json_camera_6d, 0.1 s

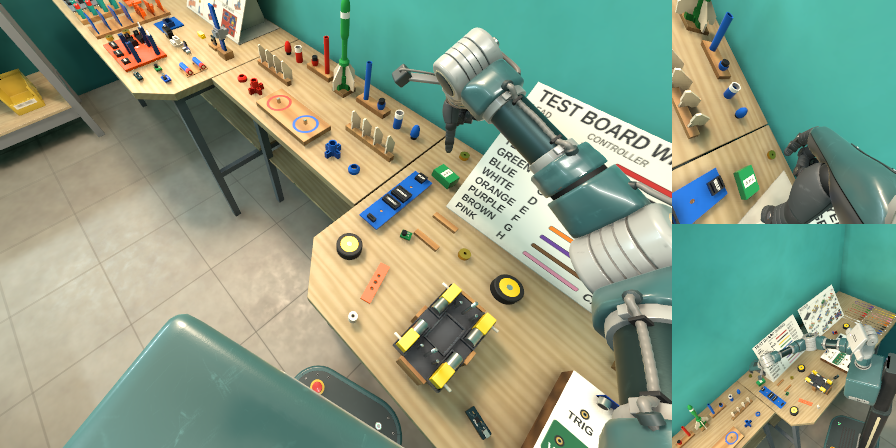R 253 -196 632, 19 59 78, 39 -78 49, 49, tips 15 3 124, 15 90 125, 6 43 74, -10 40 66, -22 39 60. Base. Head 28 58. Camera 1354, 0 -52 -85
{"arm": {"position": [0.253, -0.196, 0.632], "rotation": [-0.898, -0.214, 0.383, 0.395, -0.776, 0.491], "gripper": 0.049, "thumb": [0.015, 0.003, 0.124], "index": [0.015, 0.090, 0.125], "middle": [0.006, 0.043, 0.074], "ring": [-0.010, 0.040, 0.066], "little": [-0.022, 0.039, 0.060]}, "base": [0.000, 0.000, 0.000], "head": [0.496, 1.017]}

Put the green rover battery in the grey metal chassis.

{"arm": {"position": [0.264, -0.191, 0.677], "rotation": [-0.736, -0.400, 0.546, 0.650, -0.643, 0.405], "gripper": 0.049, "thumb": [0.015, 0.003, 0.124], "index": [0.015, 0.091, 0.125], "middle": [0.006, 0.044, 0.074], "ring": [-0.010, 0.040, 0.066], "little": [-0.022, 0.039, 0.060]}, "base": [0.000, 0.000, 0.000], "head": [0.496, 1.017]}
